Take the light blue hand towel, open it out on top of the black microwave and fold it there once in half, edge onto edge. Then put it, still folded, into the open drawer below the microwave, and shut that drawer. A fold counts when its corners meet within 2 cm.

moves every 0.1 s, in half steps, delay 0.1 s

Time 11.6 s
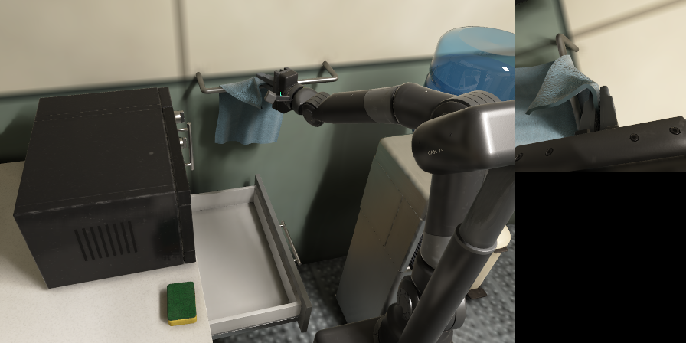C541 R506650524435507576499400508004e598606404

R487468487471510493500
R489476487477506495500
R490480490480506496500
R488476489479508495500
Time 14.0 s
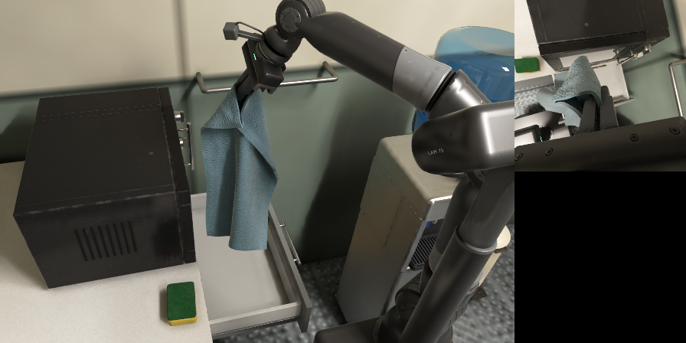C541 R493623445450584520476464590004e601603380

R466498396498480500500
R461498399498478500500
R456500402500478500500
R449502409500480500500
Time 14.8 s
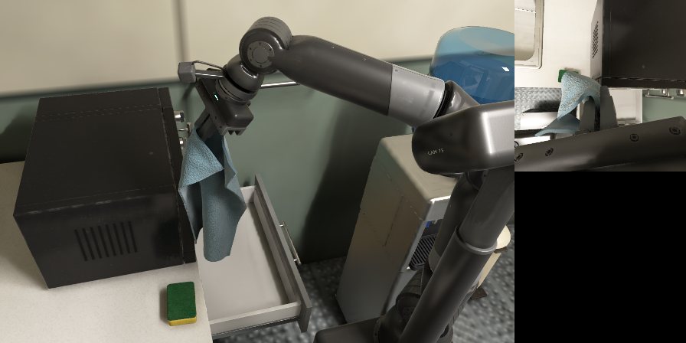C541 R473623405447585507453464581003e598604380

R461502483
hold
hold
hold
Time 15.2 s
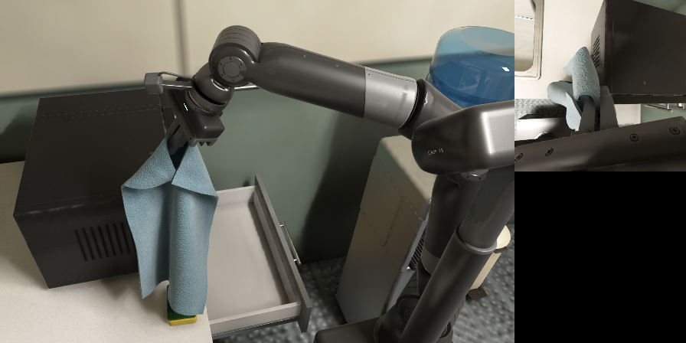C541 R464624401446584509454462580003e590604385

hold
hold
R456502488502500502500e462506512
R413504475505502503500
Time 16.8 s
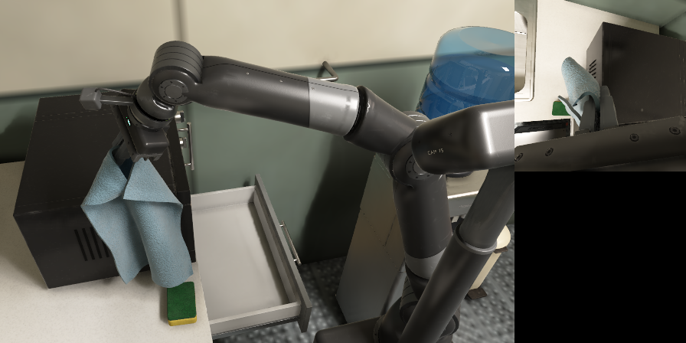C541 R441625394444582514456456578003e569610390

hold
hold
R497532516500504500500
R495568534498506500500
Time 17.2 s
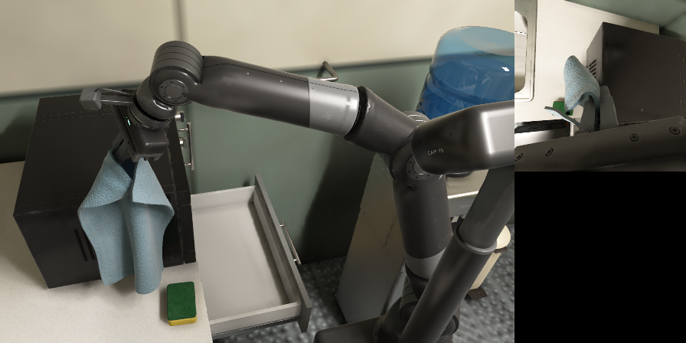C541 R441625394444582514456456578003e569610390

R492580543498506500500
R492570547500506500500
R487560557507508504500
R486550564515508507500
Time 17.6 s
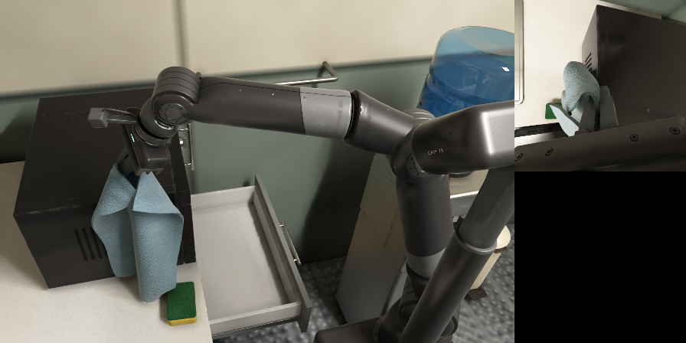C541 R440640403445582516459457581003e571610392

R482540570519508508500
R482532574521508509500
R482524574519506508500
R484516574517504508500
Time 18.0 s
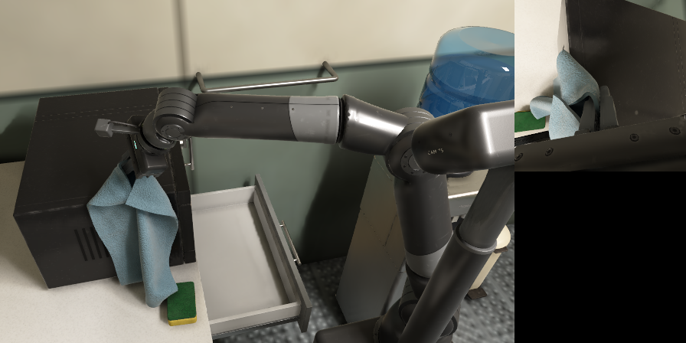C541 R436650417442576529467446577004e570610393

R481508576515502507500
R482504574515500505500
R482502574515500505500
R482500574515500507500
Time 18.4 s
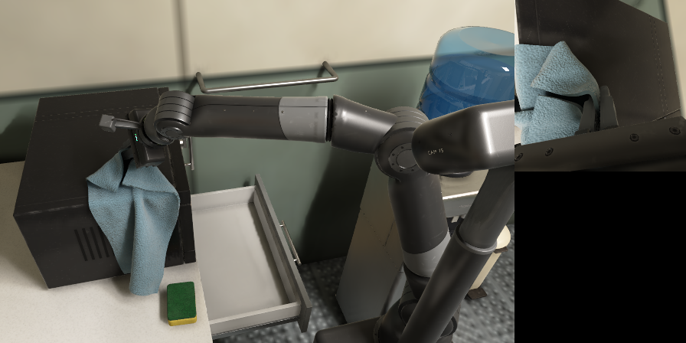C541 R432652433439570538471436571004e567612396

R482500574515500507500
R484502574515500505500
R482502574515500505500e482514525
R482500572515500507500e482514525
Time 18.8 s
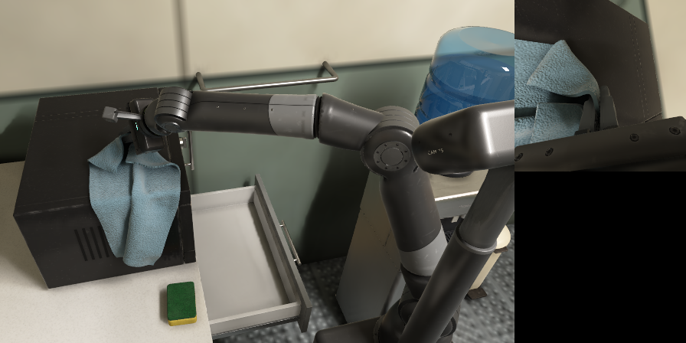C541 R428653449436562545473427563003e563614400

R482500574517500508500e481514522
R482498572517500508500
R482500574517500508500
R482498574517500508500
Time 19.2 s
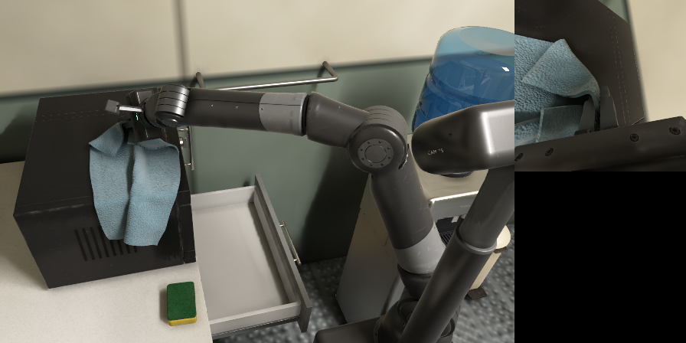C541 R424653465433554551477419555003e559617405

R482498574517500508500
R482498574517500508500
R484500572519500508500
R485500566517502506500
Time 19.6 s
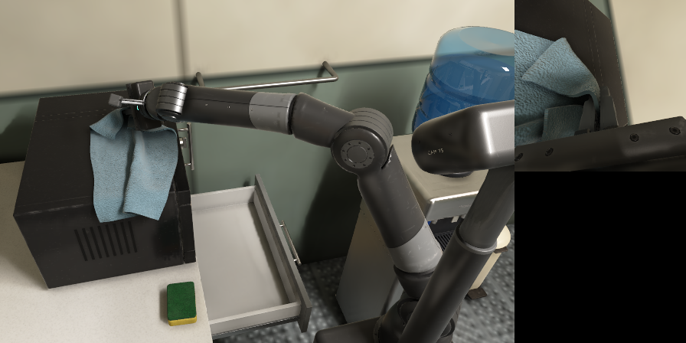C541 R420653481430544557482412545003e554621410

R489498541511500505500
hold
R500498502
hold
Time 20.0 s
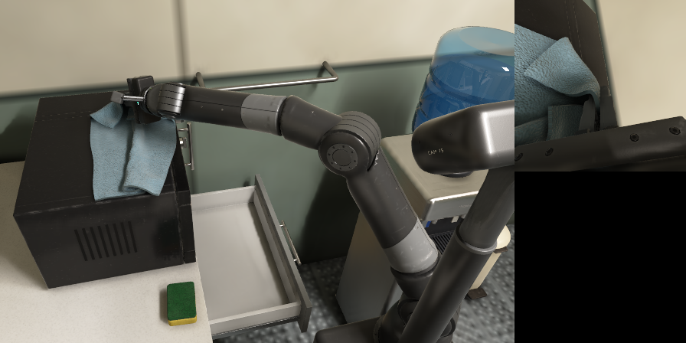C541 R417653490429537560485409537003e550625412

hold
R500498500500502500522
hold
hold
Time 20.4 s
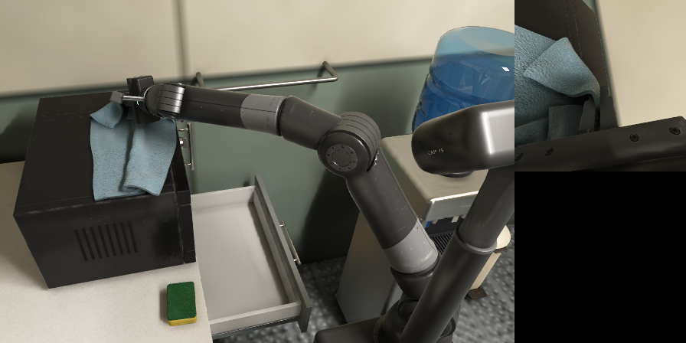C541 R417653490430537561485409538003e549625411

R502500500
hold
hold
hold
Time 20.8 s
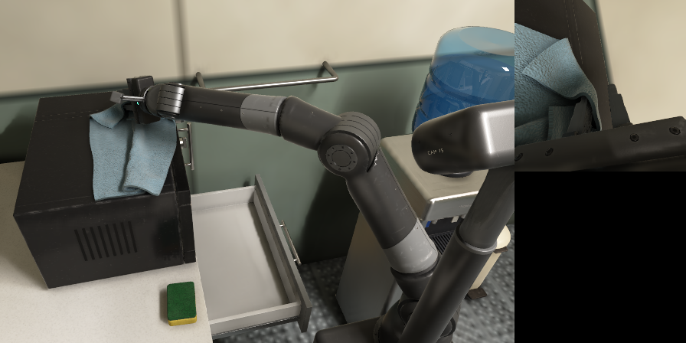C541 R418653490430537561485409538026e549625411

hold
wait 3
R508498493498498500500
R518496485496496499500
R530492474497492497500
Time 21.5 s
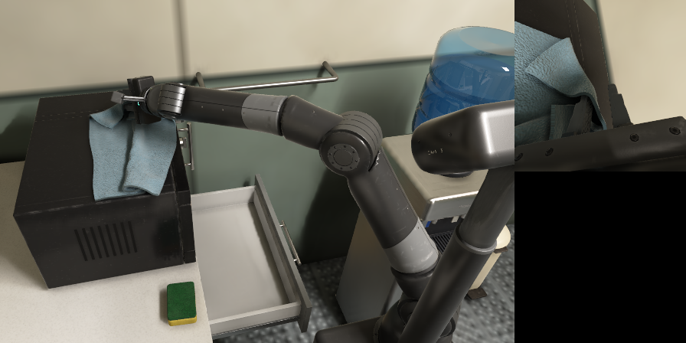C541 R419653489429537560484409538025e550624411

R541490464495490497500
R547486461495490497500
R546484461493490496500
R538474466485486493500
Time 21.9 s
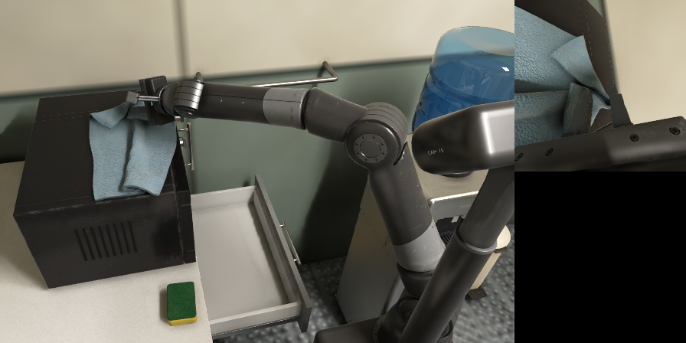C541 R427650482426541554480411540025e560618409

R535462471480484487500
R532448476477482485500e542502552
R526442473473482482500
R525444481471484483500
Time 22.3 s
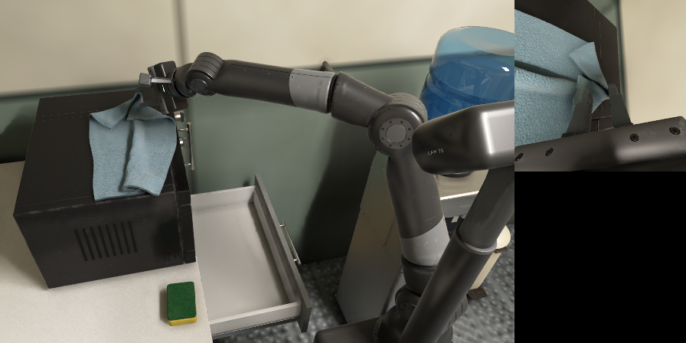C541 R435641476425554538467420549025e572615415

R519448478470490487500
R515458487469502493500
R511464488469512499500
R508472492469518501500
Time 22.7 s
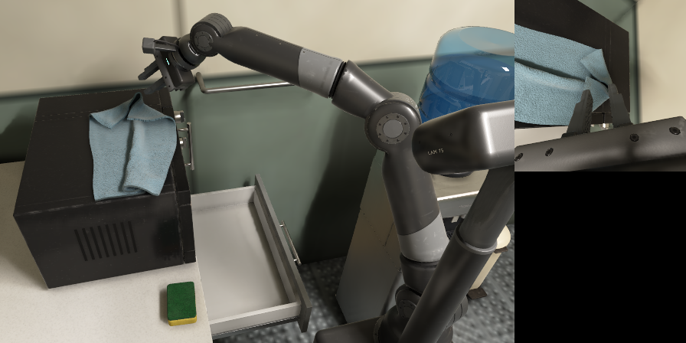C541 R439631472428566522460435564025e571618421

R506474491469520501500
R506476493469522501500
R504476491469520501500
R504476491469520501500
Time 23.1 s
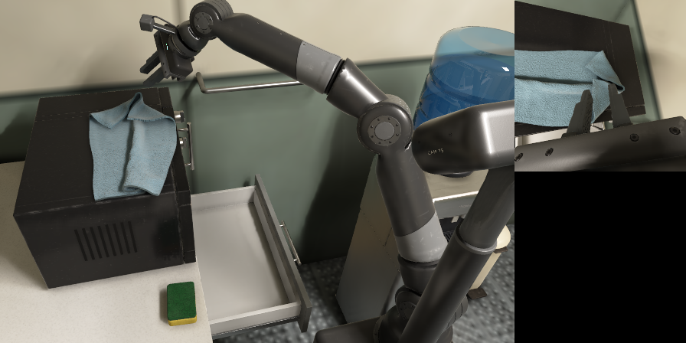C541 R440625470431570517472452583025e568619422

R504476491469520499500
R506474491469520499500
R506476491469520501500
R506474491471520502500
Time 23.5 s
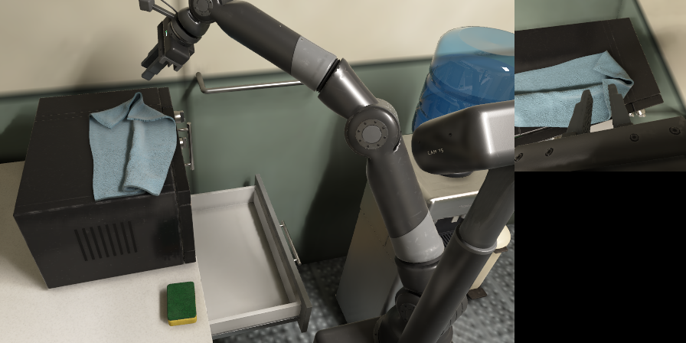C541 R441620468433573511485473595025e562622423

R504472491471520502500
R504476493469520501500
R504478491471518500500
R503486495482512500500
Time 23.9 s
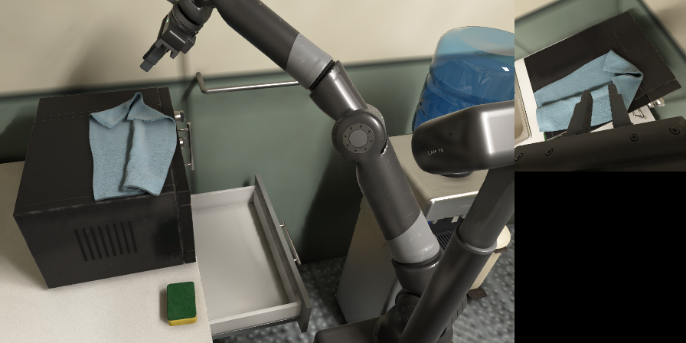C541 R442615466433574505499492600025e557626424

hold
R500498500
hold
R497504497500498500500
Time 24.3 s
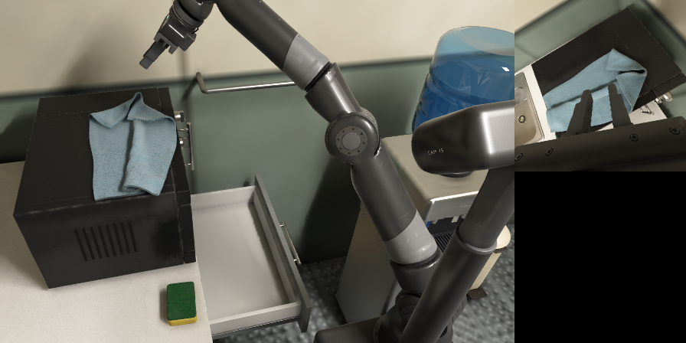C541 R443613466433574502504500600025e553628424

R480528481500494500500
R461556463500488498500
R453570453500486498500
R451570452500486498500
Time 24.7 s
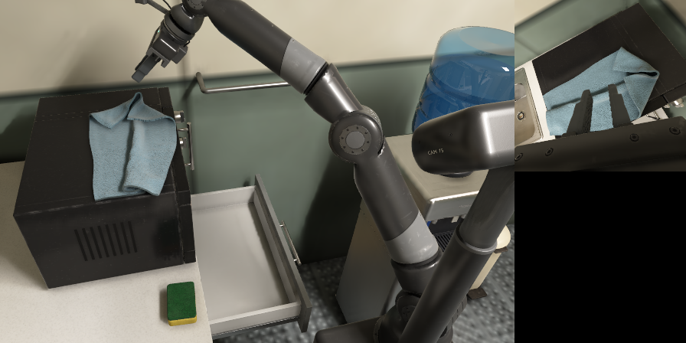C541 R437622460434575499498500600025e555627423

R454568451500486498500e495506503
R451570452500486498500
R453568453500486498500
R451572452500486498500
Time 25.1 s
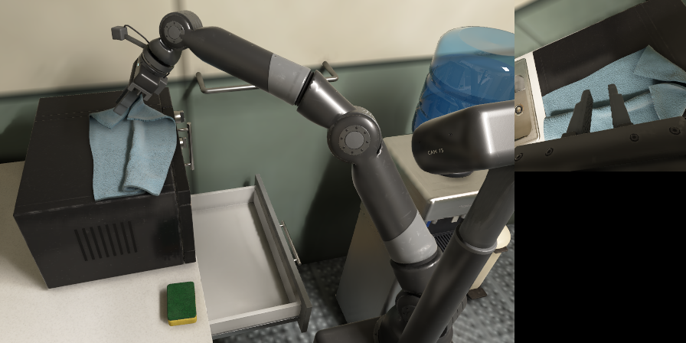C541 R426637450436576492488500599025e554627424

R452572457500488500500
R454574465500490500500
R462572477
R468564487500498500500
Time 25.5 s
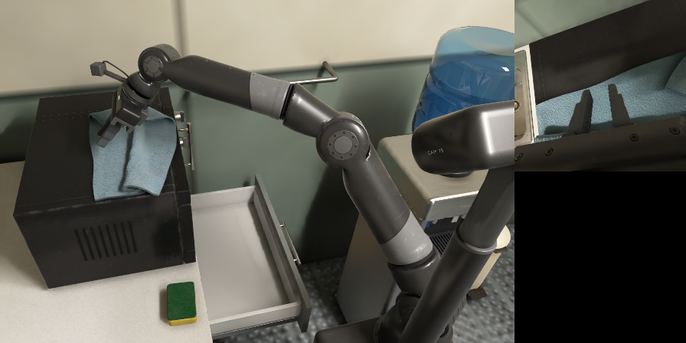C541 R416653441437577487479500598025e549631424

R479546495
R488528497
R496510499
R498504500
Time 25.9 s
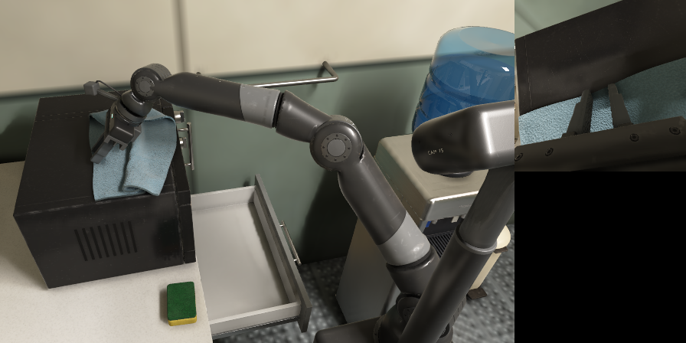C541 R413661440437576487479500598025e546633425

hold
hold
R498504500498500500497
hold
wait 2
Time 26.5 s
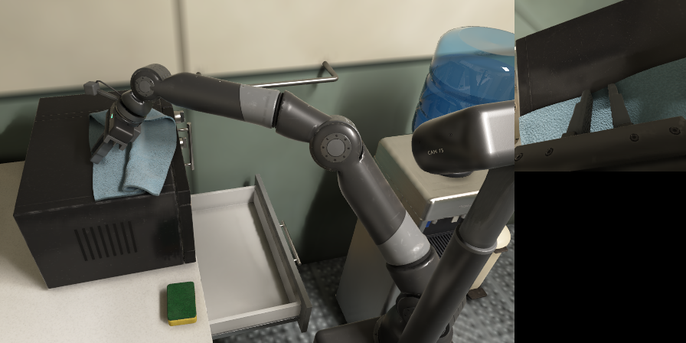C541 R412661440437576486479500598025e546634425

R500504500500500498497
R500504500500500498497
hold
R500504502500500500497
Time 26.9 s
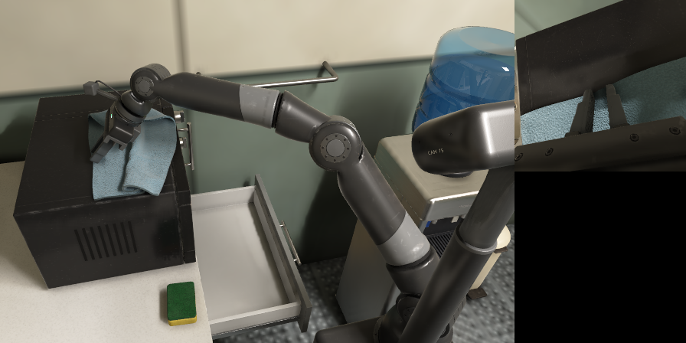C541 R412661440437577486479500598020e546634425

hold
R500504500500500500497
hold
R500504500500500498497
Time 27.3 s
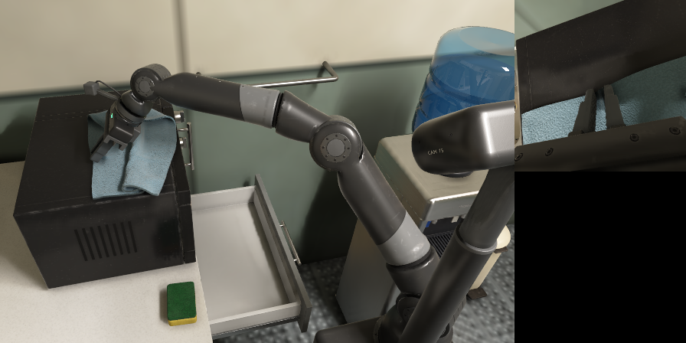C541 R412661440437576486479500598014e546634425

hold
R500504502500500498497
hold
R500504500500500500497
